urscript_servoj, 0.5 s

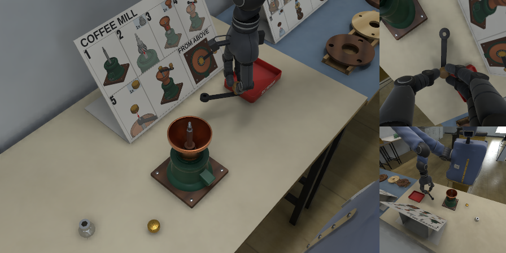R joints 140 39 -126 134 -64 26 -150, 551 -195 131, 0 0 -100, 85 -52 0, 10, tips 0 -17 176, 15 14 177, -15 18 178. Torso joints 494. Camera 103 434 873, 45 -45 -77, -71 -70 0
servoj([2.4451, 0.6874, -2.1946, 2.3318, -1.1202, 0.4572, -2.6210])
rq_move(237)
set_thumb([0.000, -0.017, 0.176])
set_index([0.015, 0.014, 0.177])
set_middle([-0.015, 0.018, 0.178])
set_torso([0.494])

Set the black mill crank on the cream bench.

servoj([2.3252, 0.7028, -2.1721, 2.3553, -1.1301, 0.3375, -2.6033])
rq_move(255)
set_thumb([0.000, 0.004, 0.166])
set_index([0.015, -0.001, 0.171])
set_middle([-0.015, -0.001, 0.170])
